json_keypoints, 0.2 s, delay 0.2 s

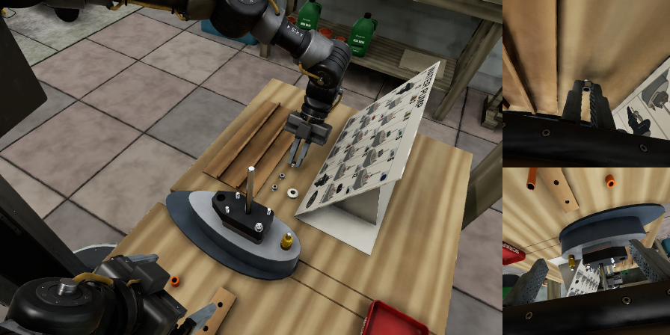R 469 -9 992, 17 56 -81, -96 29 0, 110. L 559 443 827, -9 -47 -88, 98 -18 0, 12. Base. Camera 602 -128 1468, -18 61 -77, 94 34 5
{"right": {"points": [448.4, -76.3, 1088.9, 531.2, -27.8, 991.8, 406.9, 10.3, 992.0]}, "left": {"points": [569.6, 499.1, 932.3, 575.0, 440.2, 826.7, 543.4, 446.0, 826.8]}, "base": [0.0, 0.0, 0.000]}

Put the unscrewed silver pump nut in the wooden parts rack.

{"right": {"points": [448.2, -76.5, 1089.0, 530.9, -27.9, 991.9, 406.6, 10.2, 992.1]}, "left": {"points": [568.7, 498.3, 921.4, 568.6, 440.7, 815.6, 548.8, 444.3, 815.6]}}
